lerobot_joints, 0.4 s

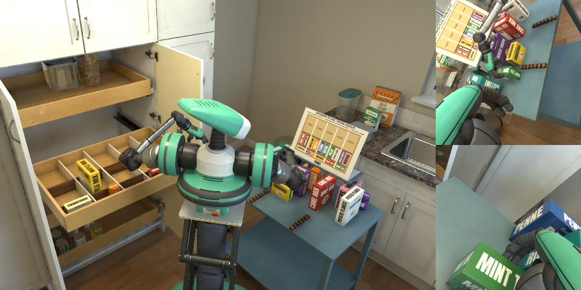R joints 42 34 -37 61 75 -60 -51, 577 -251 892, 0 -1 -100, 62 79 0, 48, tips 15 14 125, 24 77 126, 7 77 125, -10 40 66, -21 39 60. L joints 32 55 -17 126 85 -84 -36, 391 172 1134, 21 4 -98, -17 99 0, 62, tips 15 -8 124, 24 -85 125, 6 -85 125, -10 -40 66, -22 -39 60. Torso joints 379. Base. Camera -1295 -195 2153, 85 13 -50, 17 -99 4
{"right_j1.pos": 42.1, "right_j2.pos": 34.3, "right_j3.pos": -36.8, "right_j4.pos": 61.0, "right_j5.pos": 74.8, "right_j6.pos": -60.2, "right_j7.pos": -51.2, "right_grip.pos": 50, "right_thumb_x.pos": 14.9, "right_thumb_y.pos": 13.9, "right_thumb_z.pos": 124.6, "right_index_x.pos": 24.1, "right_index_y.pos": 76.9, "right_index_z.pos": 125.5, "right_middle_x.pos": 6.7, "right_middle_y.pos": 77.1, "right_middle_z.pos": 125.3, "right_ring_x.pos": -9.9, "right_ring_y.pos": 39.8, "right_ring_z.pos": 65.9, "right_little_x.pos": -21.0, "right_little_y.pos": 38.7, "right_little_z.pos": 59.5, "left_j1.pos": 31.6, "left_j2.pos": 54.9, "left_j3.pos": -17.2, "left_j4.pos": 125.9, "left_j5.pos": 85.3, "left_j6.pos": -84.0, "left_j7.pos": -35.6, "left_grip.pos": 64, "left_thumb_x.pos": 14.7, "left_thumb_y.pos": -8.2, "left_thumb_z.pos": 124.0, "left_index_x.pos": 23.8, "left_index_y.pos": -85.1, "left_index_z.pos": 125.4, "left_middle_x.pos": 6.2, "left_middle_y.pos": -85.0, "left_middle_z.pos": 125.4, "left_ring_x.pos": -10.1, "left_ring_y.pos": -40.4, "left_ring_z.pos": 65.8, "left_little_x.pos": -21.7, "left_little_y.pos": -38.8, "left_little_z.pos": 59.7, "t1.pos": 378.9, "forward.pos": 0.0, "left.pos": 0.0, "turn_left.pos": 0.0}

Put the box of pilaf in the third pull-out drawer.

{"right_j1.pos": 42.0, "right_j2.pos": 34.3, "right_j3.pos": -36.8, "right_j4.pos": 61.1, "right_j5.pos": 74.8, "right_j6.pos": -60.2, "right_j7.pos": -51.2, "right_grip.pos": 30, "right_thumb_x.pos": 19.1, "right_thumb_y.pos": 59.0, "right_thumb_z.pos": 109.6, "right_index_x.pos": 22.0, "right_index_y.pos": 54.2, "right_index_z.pos": 119.9, "right_middle_x.pos": 5.4, "right_middle_y.pos": 55.8, "right_middle_z.pos": 118.3, "right_ring_x.pos": -9.9, "right_ring_y.pos": 40.2, "right_ring_z.pos": 61.8, "right_little_x.pos": -20.2, "right_little_y.pos": 39.2, "right_little_z.pos": 55.4, "left_j1.pos": 31.6, "left_j2.pos": 55.0, "left_j3.pos": -17.1, "left_j4.pos": 125.9, "left_j5.pos": 85.3, "left_j6.pos": -84.0, "left_j7.pos": -35.6, "left_grip.pos": 64, "left_thumb_x.pos": 14.6, "left_thumb_y.pos": -8.1, "left_thumb_z.pos": 123.9, "left_index_x.pos": 23.9, "left_index_y.pos": -85.4, "left_index_z.pos": 125.4, "left_middle_x.pos": 6.2, "left_middle_y.pos": -84.9, "left_middle_z.pos": 125.4, "left_ring_x.pos": -10.1, "left_ring_y.pos": -40.3, "left_ring_z.pos": 65.7, "left_little_x.pos": -21.5, "left_little_y.pos": -38.8, "left_little_z.pos": 59.8, "t1.pos": 378.9, "forward.pos": -0.1, "left.pos": 0.0, "turn_left.pos": 0.0}
